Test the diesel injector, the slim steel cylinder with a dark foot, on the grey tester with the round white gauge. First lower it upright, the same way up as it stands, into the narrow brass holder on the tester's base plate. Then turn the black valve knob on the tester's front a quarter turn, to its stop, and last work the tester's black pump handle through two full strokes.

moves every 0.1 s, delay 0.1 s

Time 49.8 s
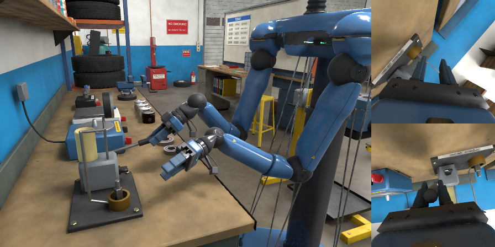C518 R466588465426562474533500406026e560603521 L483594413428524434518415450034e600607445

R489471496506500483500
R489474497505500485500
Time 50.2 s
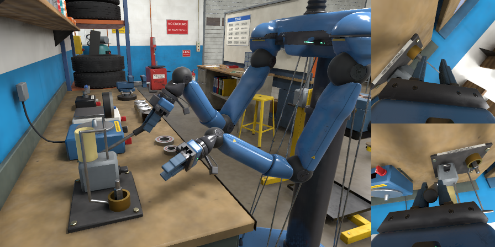C518 R462575464444580480533500406026e541588509 L483594413428524434518415450034e600607445

hold
R498500500500500500500
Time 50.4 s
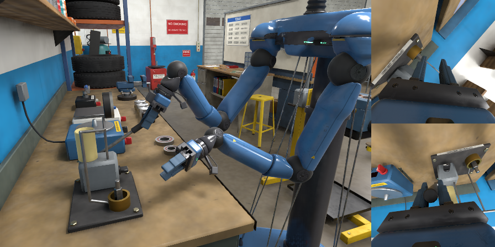C518 R461574463447583482533500406026e536583506 L483594413428524434518415450034e600607445

hold
L500500500
R499500500
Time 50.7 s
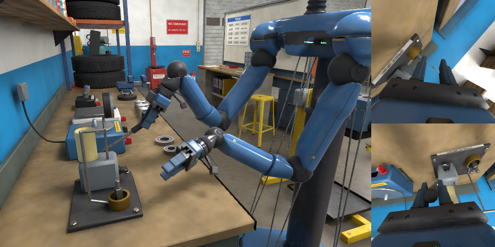C518 R461574463447583482533500406026e536583506 L483594413428524434518415450034e600607445

hold
hold
hold
R499500500500500500527
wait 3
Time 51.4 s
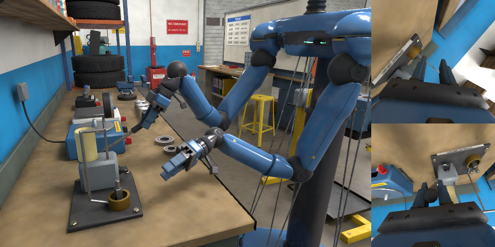C518 R461574463447583482533500406026e536583506 L483594413428524434518415450034e600607445

hold
hold
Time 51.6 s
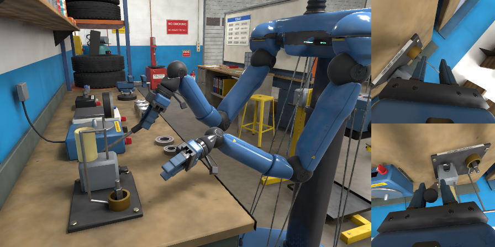C518 R461574463447583482533500406044e536583506 L483594413428524434518415450034e600607445

R504497501499500501500
R511490504498500505500
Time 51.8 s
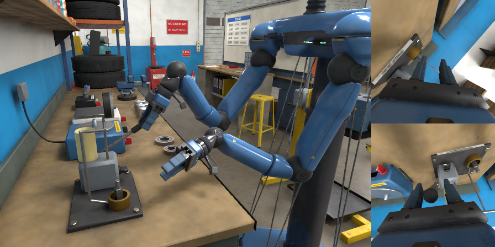C518 R461574463447583482533500406053e536583506 L483594413428524434517415450034e600607445

R520482507497500509500
R529475510496500512500
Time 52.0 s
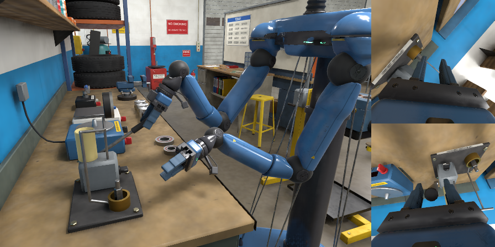C518 R463572464444581481533500406053e538584507 L483594413428524434517415450034e600607445

R535471512496500514500
R536470513495500514500
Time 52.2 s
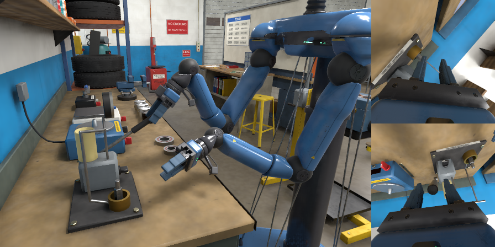C518 R469566466437575478533500406053e542588507 L483594413428524434517415450034e600607445

R533472511495500513500
R525479508497500510500
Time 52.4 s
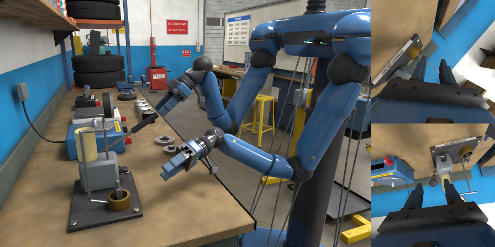C518 R477559469429566475533500406053e547591508 L483594413428524434518415450034e600607445

R515487505498500506500
R506494502499500503500
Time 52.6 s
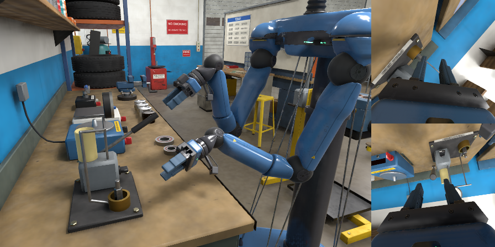C518 R483554471424560473533500406053e550593508 L483594413428524434518415450034e600607445

hold
R500500500
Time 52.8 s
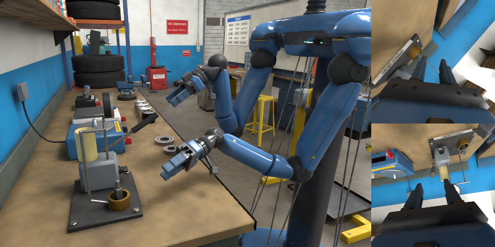C518 R485553472423557473533500406053e551594508 L483594413428524434518415450034e600607445

hold
hold
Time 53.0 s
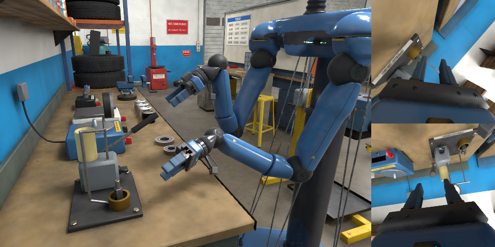C518 R484553472423557473533500406053e551594508 L483594413428524434518415450034e600607445

hold
hold
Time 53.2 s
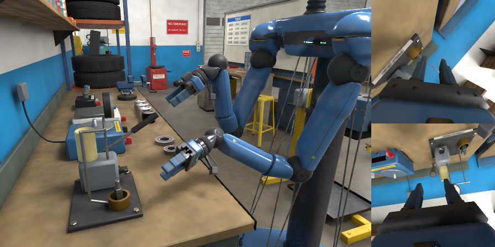C518 R485553472423557473533500406053e551594508 L483594413428524434518415450034e600607445

hold
hold
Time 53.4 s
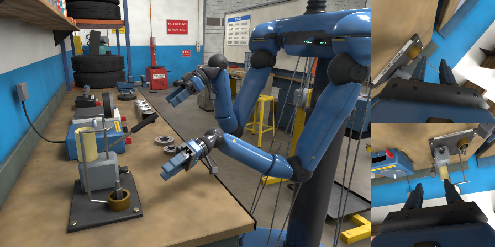C518 R485553472423557473533500406053e551594508 L483594413428524434518415450034e600607445

hold
hold
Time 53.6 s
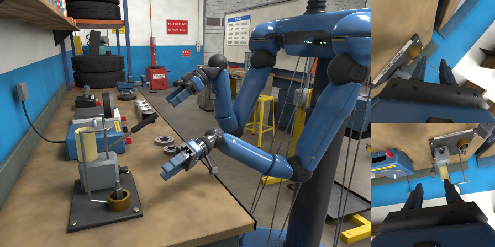C518 R485553472423557473533500406053e551594508 L483594413428524434518415450034e600607445

done
